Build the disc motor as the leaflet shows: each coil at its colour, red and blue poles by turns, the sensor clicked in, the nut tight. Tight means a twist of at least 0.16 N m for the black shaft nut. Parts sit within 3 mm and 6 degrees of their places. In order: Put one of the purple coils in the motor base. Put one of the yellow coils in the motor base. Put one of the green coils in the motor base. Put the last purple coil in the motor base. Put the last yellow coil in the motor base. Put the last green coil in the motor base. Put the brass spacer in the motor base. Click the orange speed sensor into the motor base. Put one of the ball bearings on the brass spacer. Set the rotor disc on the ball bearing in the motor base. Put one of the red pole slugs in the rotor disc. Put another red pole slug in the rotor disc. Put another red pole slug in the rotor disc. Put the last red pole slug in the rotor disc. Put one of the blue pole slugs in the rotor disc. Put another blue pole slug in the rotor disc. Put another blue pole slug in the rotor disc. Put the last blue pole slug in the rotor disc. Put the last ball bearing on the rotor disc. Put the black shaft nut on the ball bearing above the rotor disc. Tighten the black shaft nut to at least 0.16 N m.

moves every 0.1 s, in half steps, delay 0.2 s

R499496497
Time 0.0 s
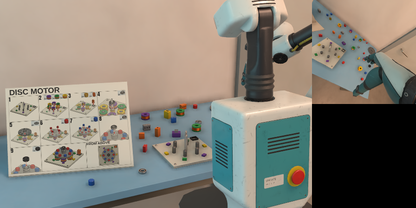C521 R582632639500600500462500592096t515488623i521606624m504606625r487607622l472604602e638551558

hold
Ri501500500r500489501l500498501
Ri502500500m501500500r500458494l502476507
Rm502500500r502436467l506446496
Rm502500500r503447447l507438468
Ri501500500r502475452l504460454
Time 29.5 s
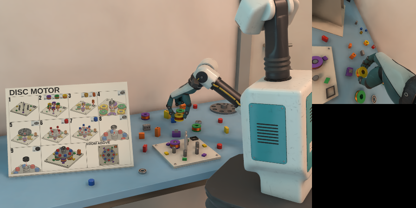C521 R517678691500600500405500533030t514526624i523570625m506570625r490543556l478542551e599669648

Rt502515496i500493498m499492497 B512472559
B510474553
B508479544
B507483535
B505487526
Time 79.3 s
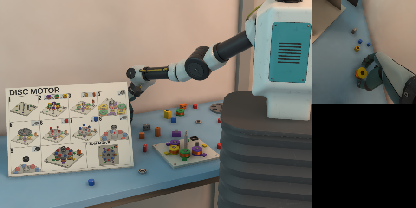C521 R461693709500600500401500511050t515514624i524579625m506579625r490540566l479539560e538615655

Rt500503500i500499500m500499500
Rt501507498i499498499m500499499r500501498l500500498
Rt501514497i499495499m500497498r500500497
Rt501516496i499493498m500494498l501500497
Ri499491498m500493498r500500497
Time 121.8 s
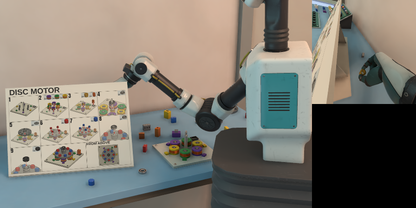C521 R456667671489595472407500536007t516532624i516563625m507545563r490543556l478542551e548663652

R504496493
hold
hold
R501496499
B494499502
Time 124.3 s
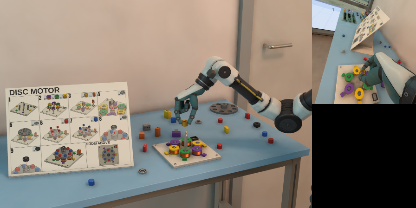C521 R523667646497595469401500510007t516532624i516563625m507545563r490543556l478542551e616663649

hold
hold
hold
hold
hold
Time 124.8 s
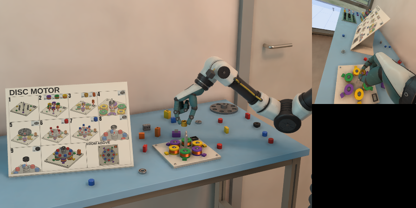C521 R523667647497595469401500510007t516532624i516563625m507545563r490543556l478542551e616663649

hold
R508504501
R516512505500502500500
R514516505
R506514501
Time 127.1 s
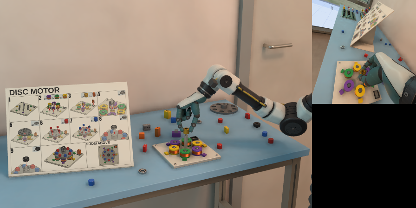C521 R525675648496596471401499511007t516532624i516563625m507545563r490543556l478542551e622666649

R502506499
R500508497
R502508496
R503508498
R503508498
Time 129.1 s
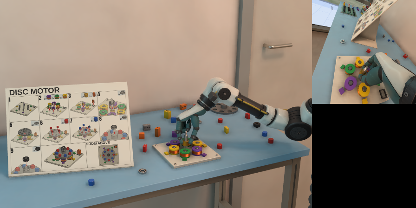C521 R525687647496596471401499511007t516533624i515563625m507545563r490543556l478542551e625670647

R503508498
R503508498
R503508498
R503508498
R503508498t500515495i503482494
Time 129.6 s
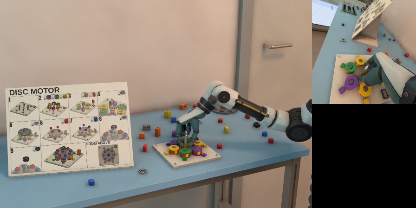C521 R525690647496596471401499511007t516533624i515563625m507545563r490543556l478542551e626670646

R503506498
hold
hold
hold
Rt501507498i501491497
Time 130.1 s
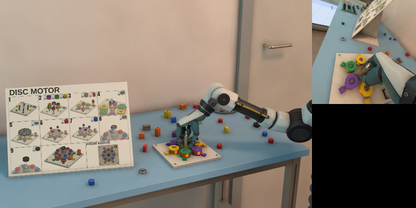C521 R525692647496596471401499511007t515533624i516563625m507545563r490543556l478542551e627671646

Rt501500500i500499500
Rt500498500i500502500
Rt500497500i500502500
R502496499
hold
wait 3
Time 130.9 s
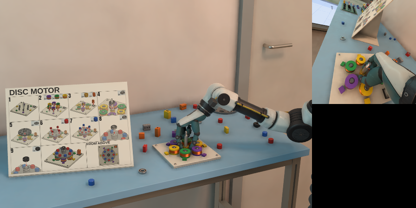C521 R525692648496596471401499511011t515530624i515567626m507545563r490543556l478542551e627671646

hold
R502494499
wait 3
R502486499
R503476498
R502470496
R502472496t500499500m500499504r500499502l500499501
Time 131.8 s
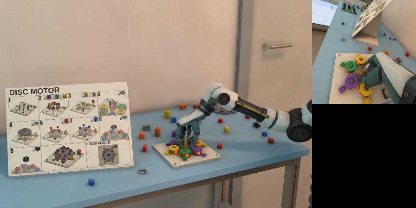C521 R525691648496596471401499511012t515529624i515567626m507545563r490543556l478542551e627671646

R502470499t500498500m500498507r500500504l501498505
R502468499m500499508r500499504l500499504
R502466499m500500507r500498506l501499506
R502466499r500498505
R502466499r500500503l501499504
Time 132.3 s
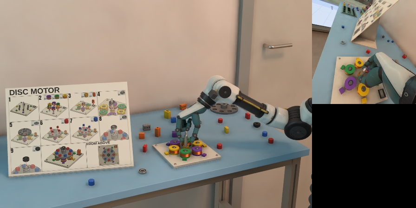C521 R525684647496596471401499511012t515528624i515567625m507543569r490543559l478540554e625669647

R502464499t500496500i500504500m499500502r500500502l500500502
R500460500r500500502
R498456504t500496500l500500501
R491450514
R482448526503502500500
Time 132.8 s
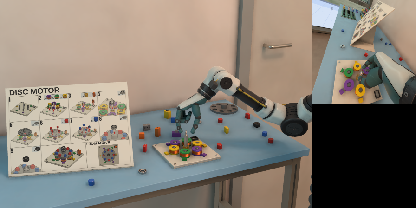C521 R525675648496596471401499511016t515525624i516569625m506543574r490541565l479539559e622666650

R466466545510514497500
R453484564520526493500
R446506572521528492500
R442522577521526495500
R443528578521524495500
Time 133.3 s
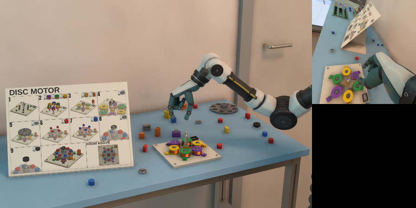C521 R518666658496598478402500521019t515523624i516570626m506543574r490541566l479539560e611659649

R445528577521524495500
R452524567516522495500
R460522554515518497500
R475522533512512499500
R489522515
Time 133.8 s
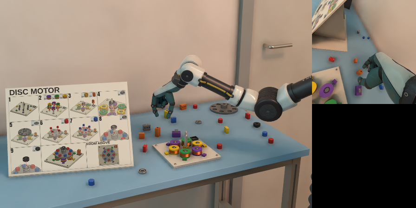C521 R503673680499600495409501542019t515523624i516570626m506543574r490541566l479539560e596648643

R498514504504502502500
hold
hold
hold
hold
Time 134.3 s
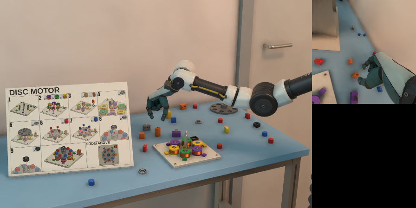C521 R499678685499600500412500547019t515523624i516570626m506543574r490541566l479539560e593644642

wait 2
R502514499502502499500
R502530499500504497500
R502538499
R502536499500502500500
R504534499
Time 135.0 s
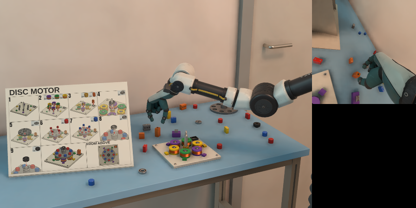C521 R499682685501600500412500548019t515523624i516570626m506543574r490541566l479539560e593644641

R503526498
R503514498
hold
hold
Rt500505500i499495500
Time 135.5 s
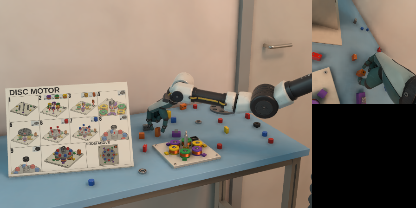C521 R499691685501600500413501549019t515523624i516570626m506543574r490541566l479539560e593645640

hold
Ri500495500
Rt500504500i500494500
Ri501494500
Rt500503500i500494500
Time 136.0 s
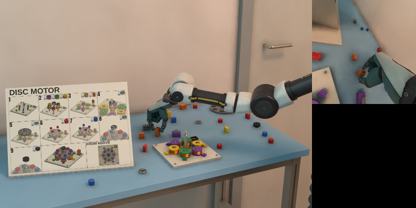C521 R499690685501600500413500549012t515528624i515566626m506543574r490541566l479539560e593645640

Rt500503500i501494500
Rt500503500i500495500
Rt500501500i500497499
Rt501510497i502488496m500500498r500500499l500500499
Rt502521492i504479490m500500497r500500497l501500497
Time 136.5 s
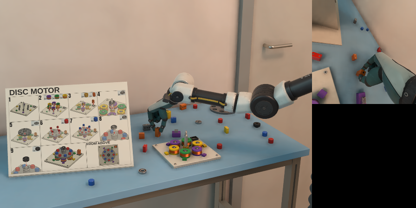C521 R499690685501600500413500549006t515531624i516559626m506543574r490541566l479539560e593645640

Rt503528488i505474487
Rt503527489m500500497r500500497
Rt503528489i505474488m500500497r500500497l501500497
Rt503527489m500500497
Rm500500497r500500497
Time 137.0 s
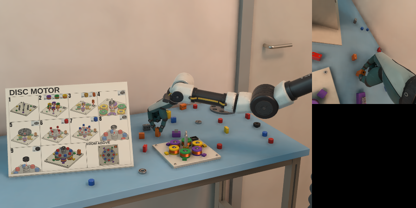C521 R499690685501600500413500549003t515532624i516557625m506544571r490541562l479539557e593645640

Ri505473487m500500497r500500497l500500498
R503492498
R503472498m500500497r499501497l500501498
R508448497
R523426491m500500497l500501499
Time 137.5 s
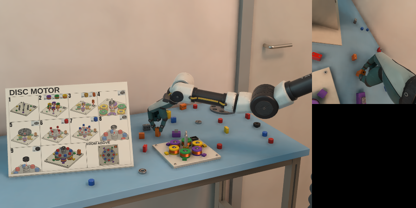C521 R499690685501600500413501549003t515533624i516557625m506544567r491540558l479539553e593645640

R538420485500504500500
R549434482500520500500
R555458477500538500500m500501499r500501499l500501499
R568478471502550499500
R580488467502554499500
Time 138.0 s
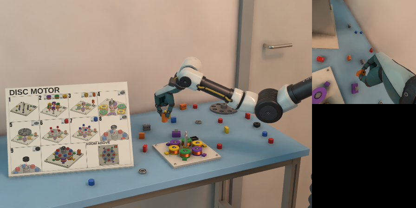C521 R507673682500600501418499557003t515533624i516557625m506544564r490541557l479540552e597650642

R584496466502556499500
R583502467502556499500
R573512472502546499500
R561524475502530499500
R538540485499516498500
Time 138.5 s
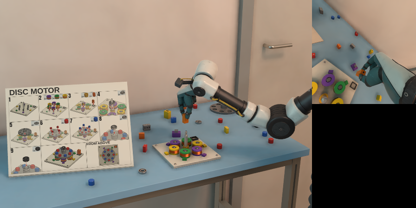C521 R527672674500600503455498589004t515533624i516557625m506545563r490542556l478541551e606662635

R517550493499506498500
R505546496
R502534496
R503516498
R502502499
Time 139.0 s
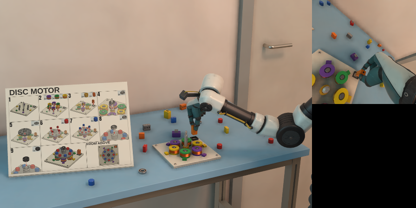C521 R534683672501600502464498593004t515533624i516557625m506545563r490542556l478541551e614669631

R502496499
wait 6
R502498499
R502500499t504527489r500501500
R502504499
R502504499
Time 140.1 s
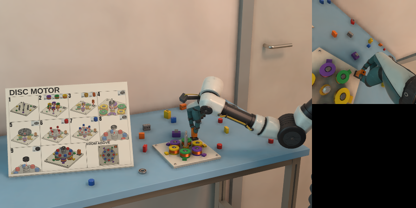C521 R534685672501600502464498593004t515533624i516557625m506545563r490542556l478541551e614670631

R502506499
R502506499
R500504497
R500502497
hold
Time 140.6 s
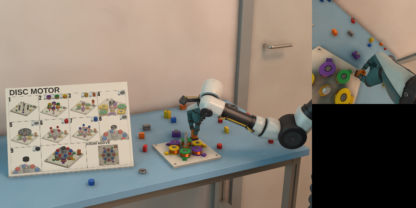C521 R534688672501600502464498593004t515533624i516557625m506545563r490543556l478541551e615670631

hold
R502502499
R502506499
R503510498
R503514498
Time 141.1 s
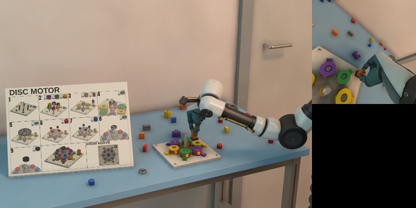C521 R534688672501600503464498593004t515533624i516557625m506545563r490543556l478541551e615670631

R500518497
R500522497t505526489
R502524496
R502528496t503526490
R500532497
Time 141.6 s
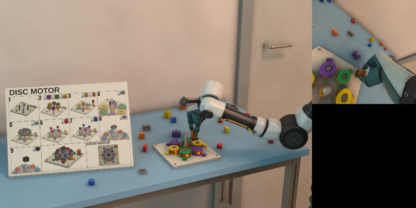C521 R534688672500600503464497593003t515533623i516557625m506545563r490543556l478541551e616670631

R499498498499500498500
hold
R499502498
hold
hold
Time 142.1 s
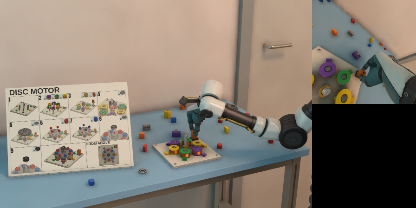C521 R534688672500600503464498593004t514532624i516556625m506545563r490543556l478541551e615670631

hold
R502500496t504528489i505474487
R502496496
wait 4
R500494497
hold
R500492497
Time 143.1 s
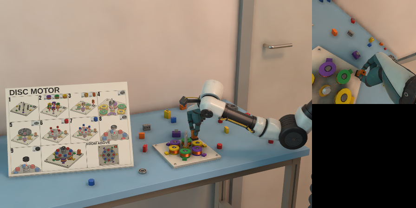C521 R534688672500600503464498593004t515533624i516557625m506545563r490543556l478541551e616671631

R500490497
R500490497500500500500
R500488497
R500486497
R500496497
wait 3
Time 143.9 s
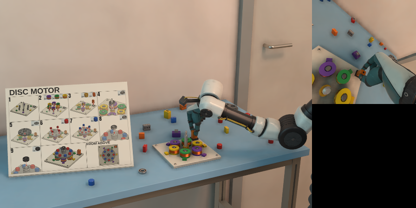C521 R534688672501600502464498593004t515533624i516557625m506545563r490543556l478541551e615670631

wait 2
Rt502518494i503482493
Rt501504499i501495499
Rt500498500i500501500
Rt500496500i499503500
Rt500494500i499507499m500500501r500500501l500500501
Rt501494500i499508499m500498504r500499502l500500503
Rt500498500m500497505r500498506l500499503
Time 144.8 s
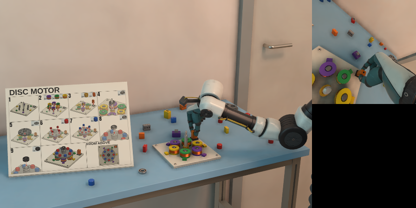C521 R534688672500600502464498593008t514530624i516560626m506545563r490543556l478541551e615670631

Ri499503500m500500505r500499504l501498506
Rt500501500m500500504l500499503
Rr500500502l500500503
Ri500499500m500500502l500500502
R502494499m500500502r500500502
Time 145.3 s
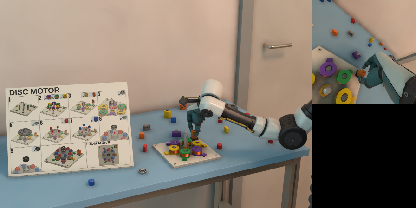C521 R534688672500600502464498593014t515527624i515568625m506543569r490541561l478540557e615670631

Rm500500502r500500502
Ri500499500m500500502r500500502l501500501
Rm500500502r500500502
Rm500500502
Rr500499501l500499501
R502492496m500501502r500499501
R502484496m500501501
R502476499
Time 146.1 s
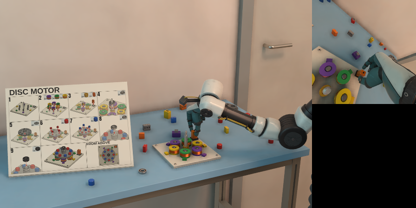C521 R534688672500600502464498593014t515527624i515567625m506543573r490541565l479539559e615670631

R502470499
R502466499
R502456499
R502448499
R500450497
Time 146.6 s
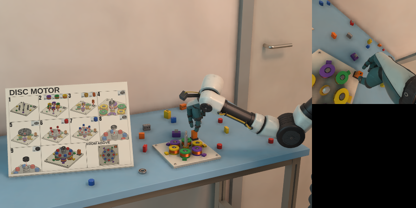C521 R534682672500600502464498593014t515527624i515567625m506543574r490540566l479539560e613669631

R500458497
R503476498
R503490498
hold
hold
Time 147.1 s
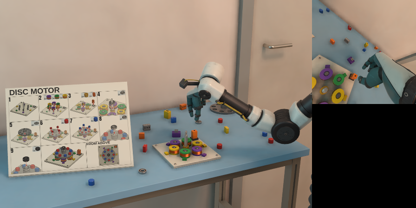C521 R534672672500600502464498593014t515527624i515567625m506543574r490540566l479539560e609666632

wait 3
Rt500499501i499501501
Rt500491502i499511502
Rt500477502i499525501
Rt500468500i500531499
Rt500470497i501528496
hold
hold
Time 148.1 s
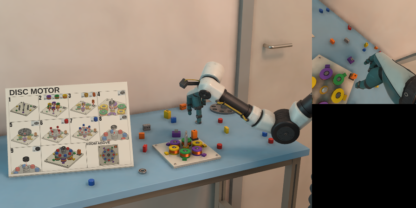C521 R534672672500600502464498593053t515501626i514595626m506544574r490540566l479539560e609666632

hold
hold
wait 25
R491498484500496500500t501513501i500484502
R478498469498490501500t501516500i500482498
R464498450495482504500t500514499i500484496
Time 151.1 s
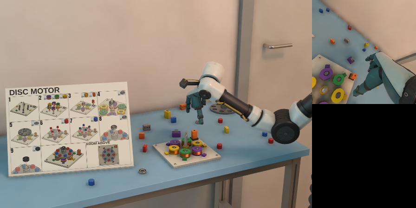C521 R534672672500600502464498593072t515488623i515606623m506544574r490540566l479539560e609666632

R455498438495478506500t500510494i501487485
R454500437495478506500t500511487i501489485
R457500440495480506500t501511484i501490488
R459500443495482506500t501510487i500497495
R462500444495482506500t500504494i500496499
